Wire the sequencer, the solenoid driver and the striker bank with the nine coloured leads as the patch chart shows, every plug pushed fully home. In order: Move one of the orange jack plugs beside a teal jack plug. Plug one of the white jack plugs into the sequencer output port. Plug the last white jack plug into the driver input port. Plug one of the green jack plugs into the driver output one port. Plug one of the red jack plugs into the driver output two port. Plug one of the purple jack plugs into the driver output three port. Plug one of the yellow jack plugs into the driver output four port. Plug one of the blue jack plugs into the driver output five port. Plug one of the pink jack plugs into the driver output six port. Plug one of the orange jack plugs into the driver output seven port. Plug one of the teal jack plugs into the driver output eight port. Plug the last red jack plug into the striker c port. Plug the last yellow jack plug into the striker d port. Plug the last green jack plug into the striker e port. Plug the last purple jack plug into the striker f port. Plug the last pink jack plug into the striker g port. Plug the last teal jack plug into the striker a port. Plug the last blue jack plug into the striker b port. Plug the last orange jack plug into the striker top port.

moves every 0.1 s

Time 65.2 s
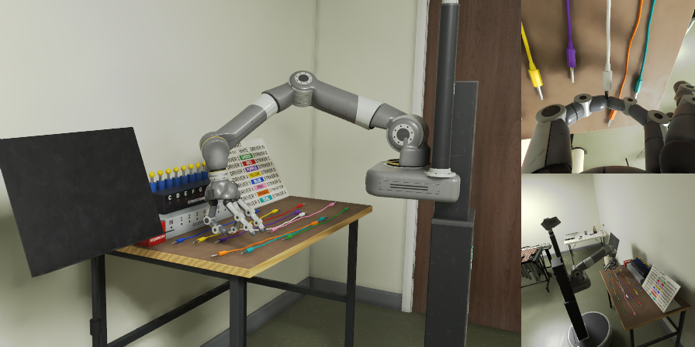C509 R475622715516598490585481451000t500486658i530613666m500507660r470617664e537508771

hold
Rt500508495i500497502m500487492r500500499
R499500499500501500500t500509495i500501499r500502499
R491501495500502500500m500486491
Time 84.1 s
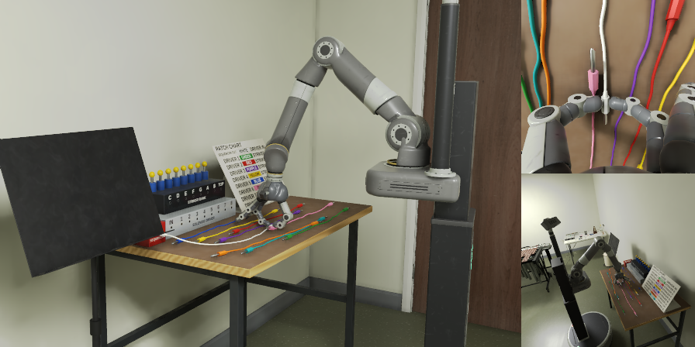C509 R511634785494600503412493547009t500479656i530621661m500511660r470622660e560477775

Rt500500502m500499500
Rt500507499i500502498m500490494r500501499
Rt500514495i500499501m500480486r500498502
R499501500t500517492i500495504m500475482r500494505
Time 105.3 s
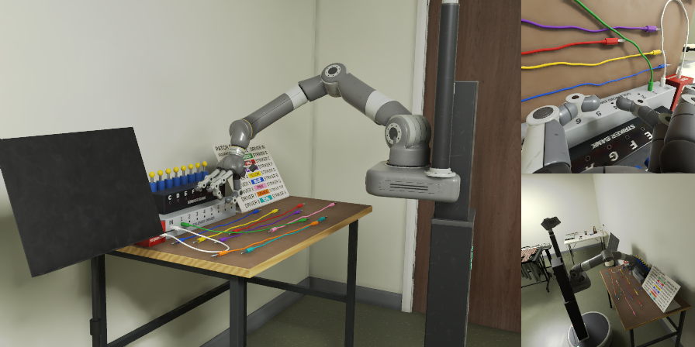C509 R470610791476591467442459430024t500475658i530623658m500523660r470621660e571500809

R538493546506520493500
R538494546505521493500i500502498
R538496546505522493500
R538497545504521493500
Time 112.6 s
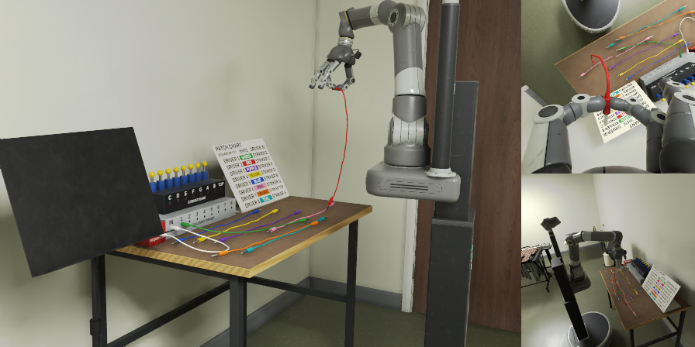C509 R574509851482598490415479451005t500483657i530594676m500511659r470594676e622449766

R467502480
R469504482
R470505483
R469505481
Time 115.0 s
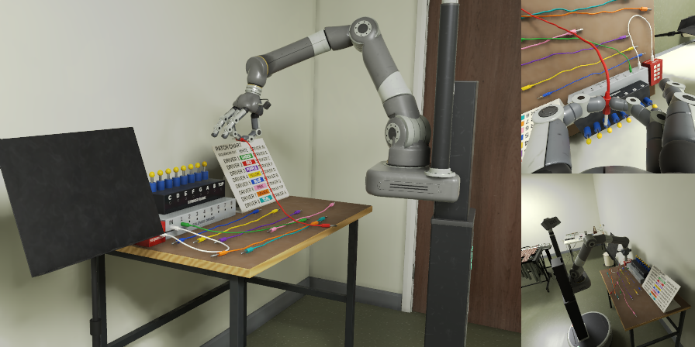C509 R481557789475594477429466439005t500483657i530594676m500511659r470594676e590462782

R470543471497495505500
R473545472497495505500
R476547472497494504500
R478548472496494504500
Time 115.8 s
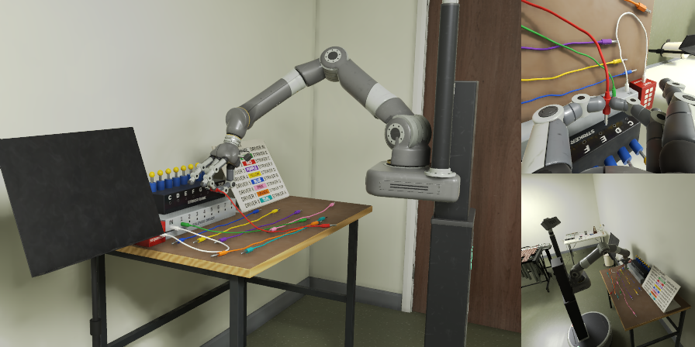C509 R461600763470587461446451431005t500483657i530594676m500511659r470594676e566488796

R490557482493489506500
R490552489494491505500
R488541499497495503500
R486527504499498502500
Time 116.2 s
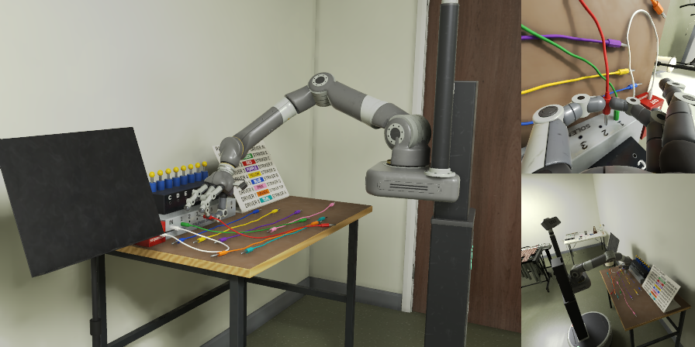C509 R456621758471582450458443430005t500483657i530594676m500511659r470594676e558510804

R487515507
R492507506
R497502503
hold
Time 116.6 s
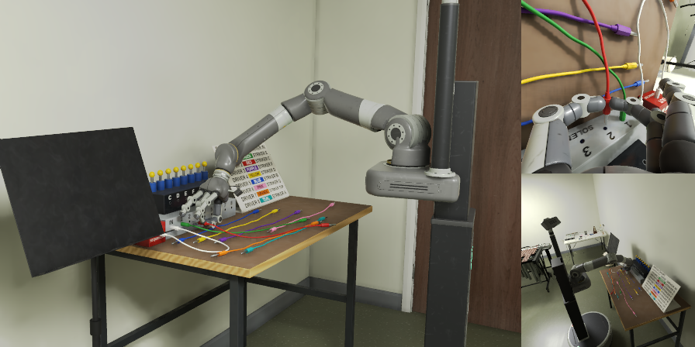C509 R452626760471581450459442430005t500483657i530594676m500511659r470594676e555516804

hold
hold
hold
hold
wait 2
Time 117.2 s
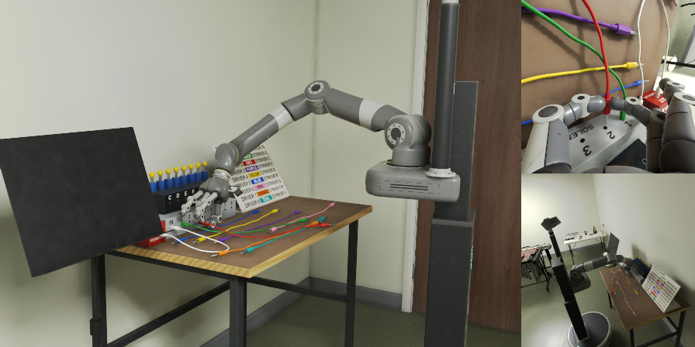C509 R452626760471581450459442430005t500483657i530594676m500511659r470594676e555516804

hold
hold
hold
hold
hold
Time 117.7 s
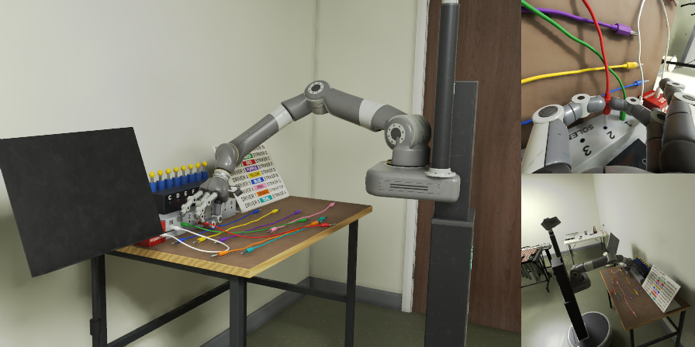C509 R452626760471581450459442430005t500483657i530594676m500511659r470594676e555516804

R498500501
R496501502
R494501504
R492500505
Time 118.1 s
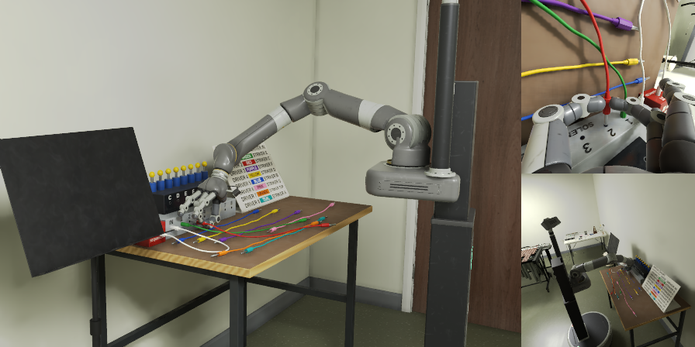C509 R450626761471581450459442430005t500483657i530594676m500511659r470594676e554517803

R491500506
R490500506
R489500507
R489500507
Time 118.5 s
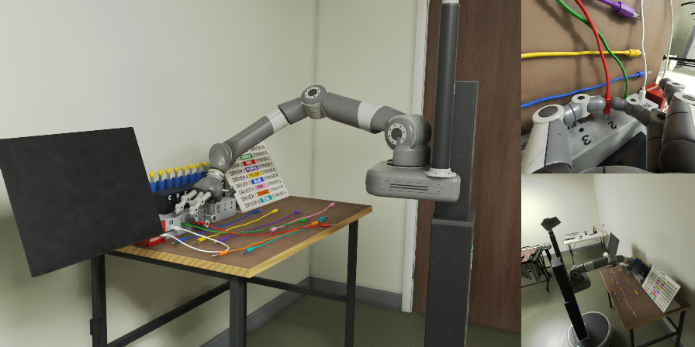C509 R446626763471581450459442430005t500483657i530594676m500511659r470594676e552520802

R489499508
R489499508
R488499509
R491500507
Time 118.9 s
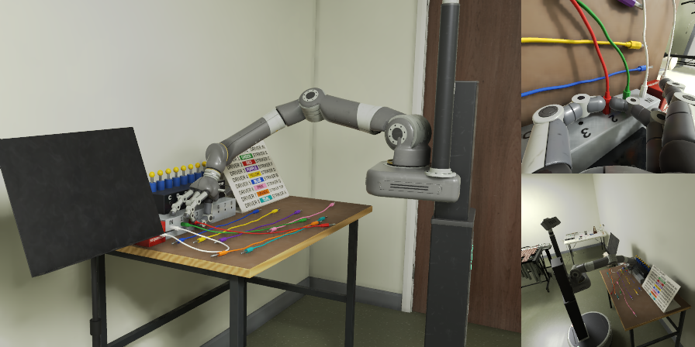C509 R443626765471581450459442430005t500484657i530594676m500511659r470594676e550523800

R494499505
hold
hold
R498498502t500509495m500486493
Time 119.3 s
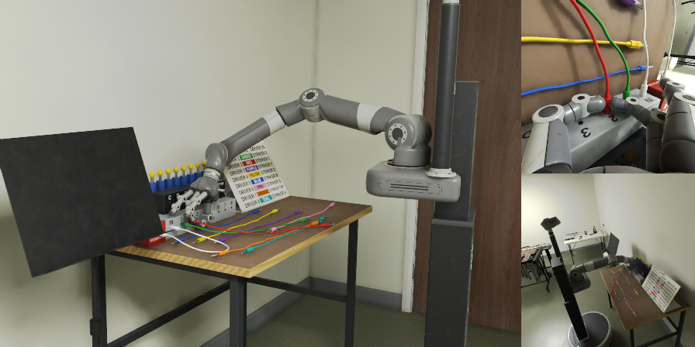C509 R443626765471581450459442430005t500483657i530594676m500511659r470594676e550523800

R501498500t500499500m500499500
R502498500t500498500m500501500
R501499500t500497499m500502499
Rt500497500m500503499
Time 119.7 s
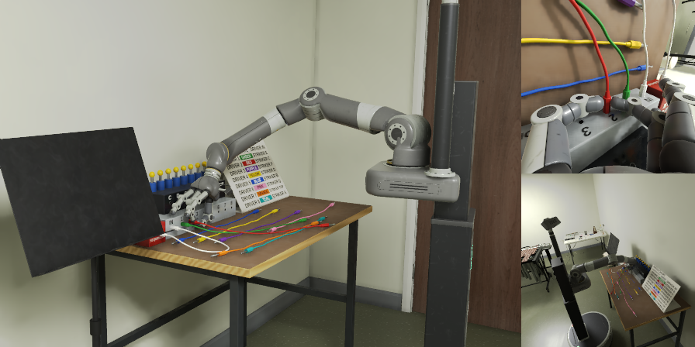C509 R443626765470581450459442430010t500481657i530594676m500514660r470594676e550522801

R501498500t500492500i500509496m500509499r500509496
R504492504t500494501i500517491r500519490
R510483510t500496500i500520488m500506500r500518490
R521474518501503499500t500499501i500516489r500516489
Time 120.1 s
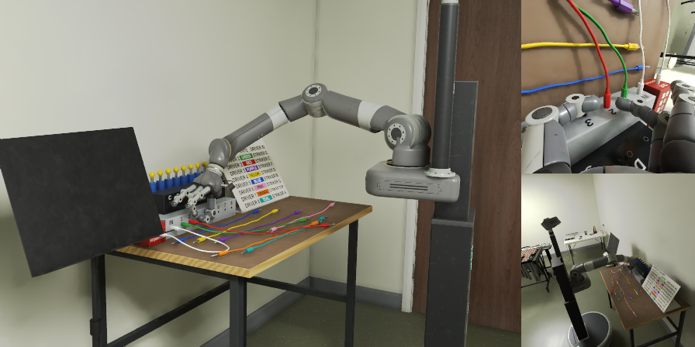C509 R447621768470582450458442430023t500475657i530611667m500522660r470611667e553518802

R532468526503507497500i500514489r500513491
R538467531505513495500i500510492r500510493
R539470533507519493500i500507495r500507495
R539473535507522491500
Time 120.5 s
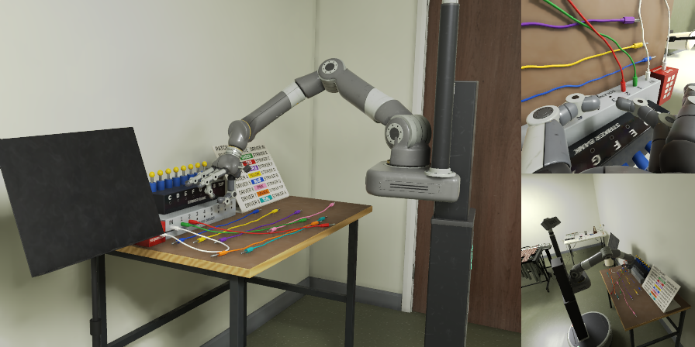C509 R463607782467588465439452437024t500475658i530624657m500522660r470623658e567496803

R540476536506522491500i500501499
R541479536505522491500r500502498e525459480
R542482536504522490500e522465479
R544486536504522489500e517469478
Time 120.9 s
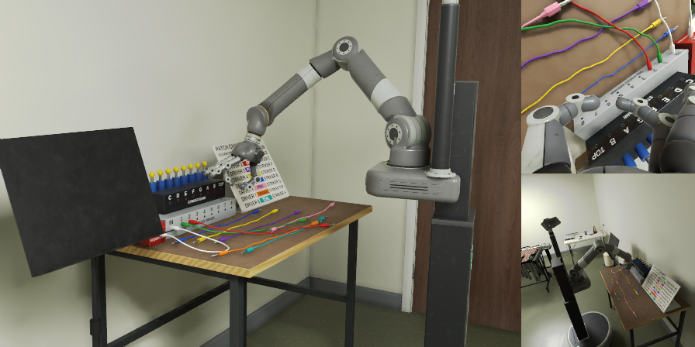C509 R481598799470594483415465460024t500475658i530624657m500522660r470623659e579476795

R545491537504522489500e514474479
R545496537503522490500
R546501536502523490500
R546506535501523489500
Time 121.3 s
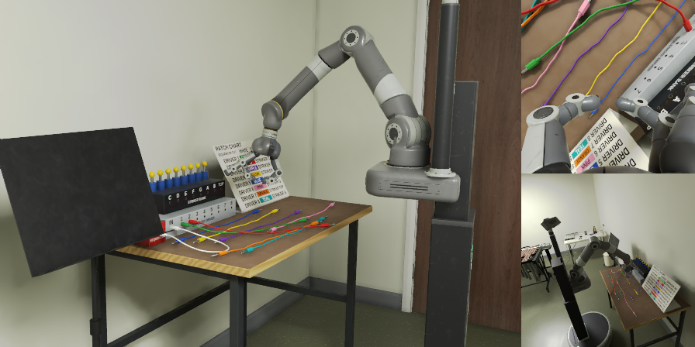C509 R502597815480598495402479491024t500475658i530624657m500522660r470623659e585467787

R546511535501523489500
R545517535501523491500
R544521533500523492500
R543525532500524494500
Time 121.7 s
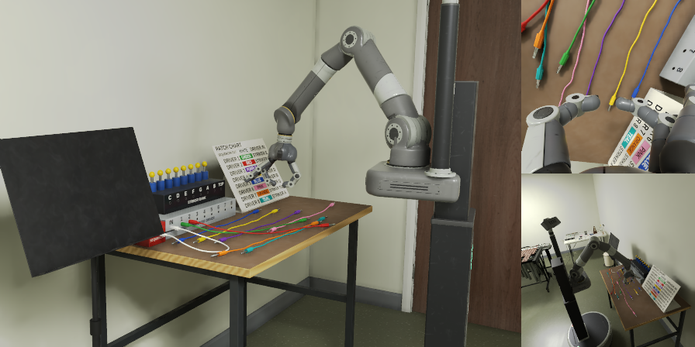C509 R522605830491600500404492527024t500475658i530624657m500522660r470623659e585467788

R541528531501525497500
R537531529501524499500
R532530525501521499500
R521522516502513499500
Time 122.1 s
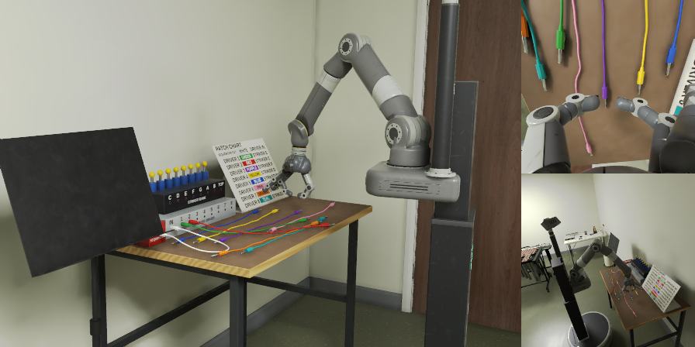C509 R537618842494600503418493558024t500475658i530624657m500522660r470623659e585472794

R510513508
R504505502501501500500
R501501501
hold
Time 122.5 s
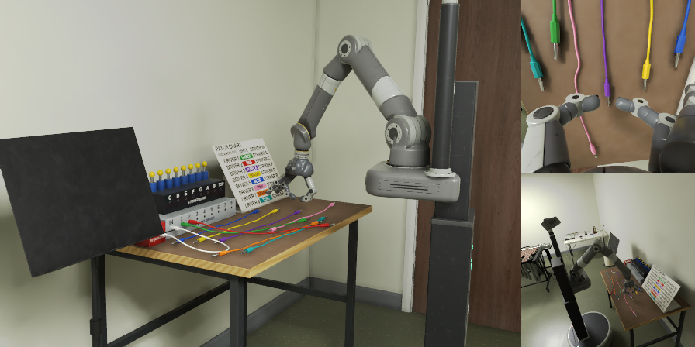C509 R539620843494600504420493559024t500475658i530624657m500522660r470623659e584473795

hold
hold
hold
R500508500500496500500
R500517499500493500500
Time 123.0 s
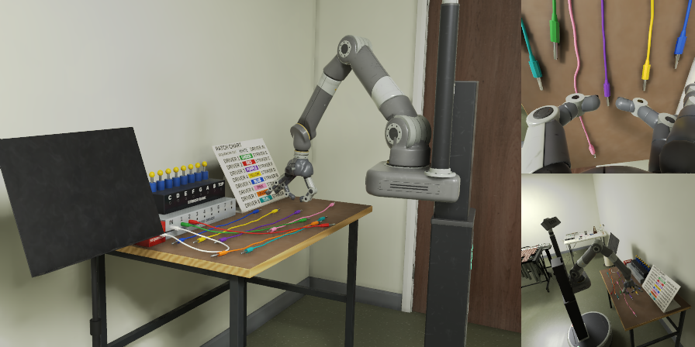C509 R539621843494600504418493557024t500475658i530624657m500522660r470623659e584474796

R500523499500494500500
R499523499500495500500
R499519499500497500500
R500515500500498500500t500505500m500496501r500502498
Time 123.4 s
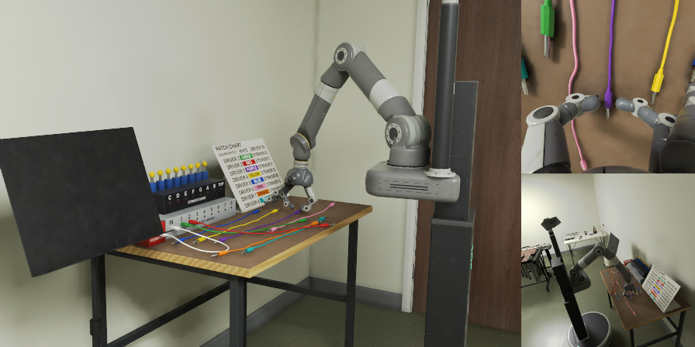C509 R539631843494600503414493551024t500475658i530624657m500522660r470623659e582480801

R500511500
R500507500t500505500m500495500
Rt500504500m500494500
Rm500494500
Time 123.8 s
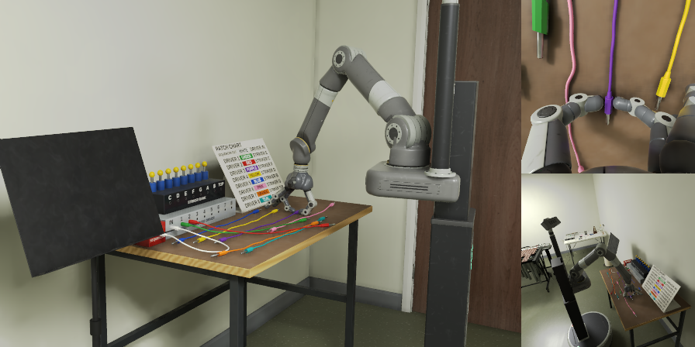C509 R539634843494600503414493550014t500480658i530624657m500517660r470622660e581482802

R500502500t500503500m500495500
Rt500503500m500499500
Rt500504497i500497502m500490494r500501499
R500499500t500510494i500494505m500480487r500498502
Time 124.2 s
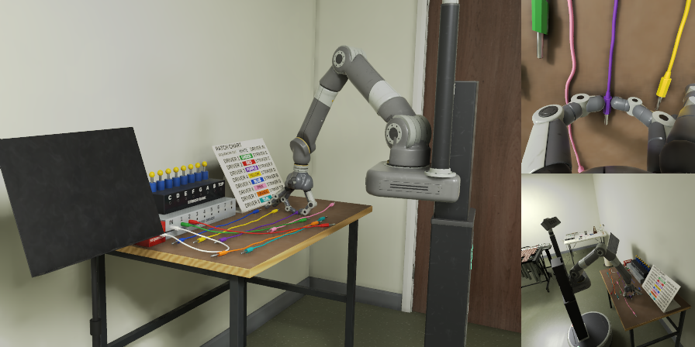C509 R539634843494600503414493550008t500483657i530624658m500514660r470622660e581482802

R500490500t500515490i500492506m500472480r500494505
R500479500i500492506m500474482r500492506
R500473500t500516491i500492506m500474483r500492506
R500474500i500492505r500494504
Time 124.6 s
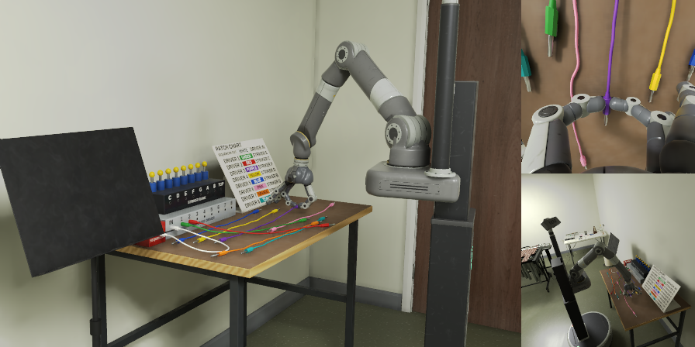C509 R539627843494600504414493550005t500484656i530614665m500512659r470611668e583478799

R500484500i500492505r500498501
Ri500492505m500474482
hold
Ri500494504r500504498
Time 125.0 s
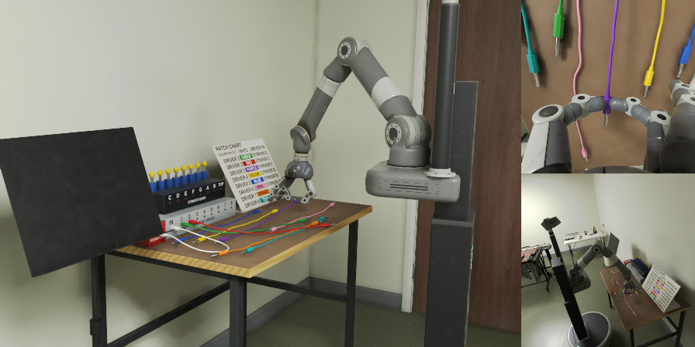C509 R539623843494600503414493550005t500484657i530605670m500512660r470604673e585475797

R501497500i500493504
R501484500i500493504
R502469500i500493504
R505454501r500499500
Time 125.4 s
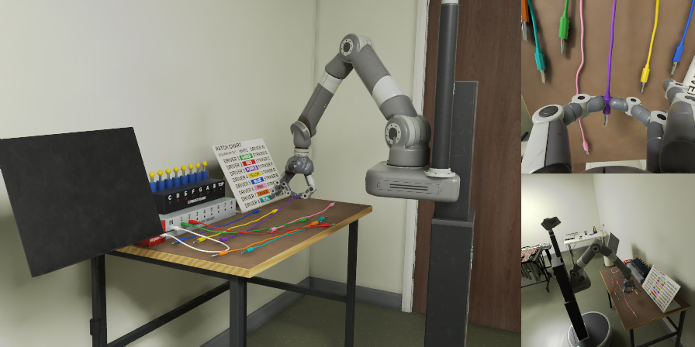C509 R539616843494600504414493550005t500484657i530598675m500512660r470608670e587471794

R509445503
R511441506500499500500r500497501
R513441508501496500500i500499500r500495503
R515442509502491500500r500494503
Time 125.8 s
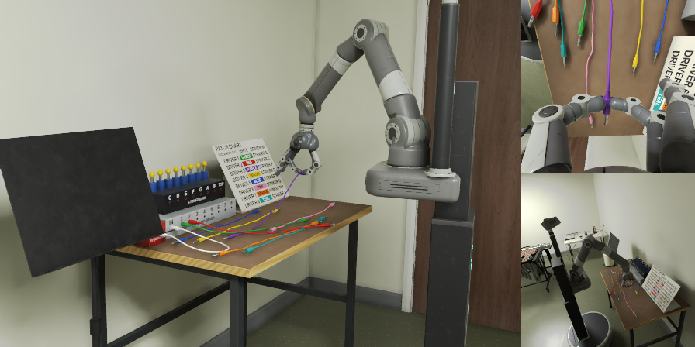C509 R544591845493600505412492547005t500484657i530595676m500512660r470604672e597459783

R516443510503487500500r500494503
R517443511503485500500
R518443512504484500500r500496502
R518444513504483500500
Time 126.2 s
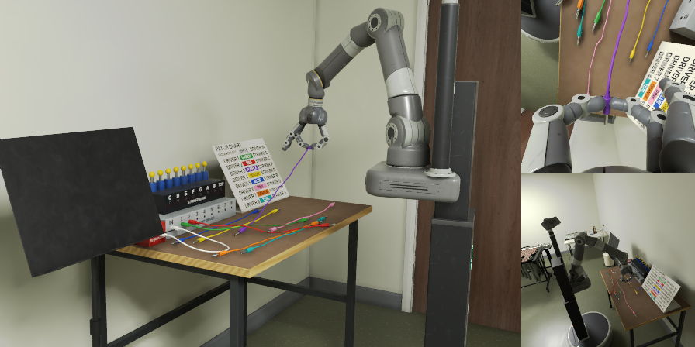C509 R552565850491599509404489527005t500484657i530594676m500512660r470598675e607452771

R518445513504482500500
R519445514504481501500
R520446515504481502500
R520449515504482502500
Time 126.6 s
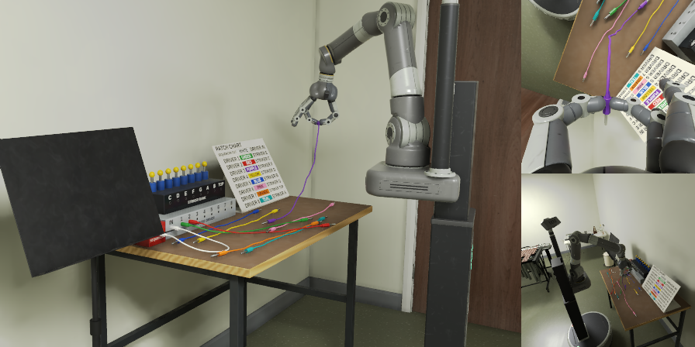C509 R560541856486598513401486498005t500484657i530594676m500512660r470596676e613448762

R520453516504482503500
R519457516504482503500
R519460516503482503500
R518465515503482503500
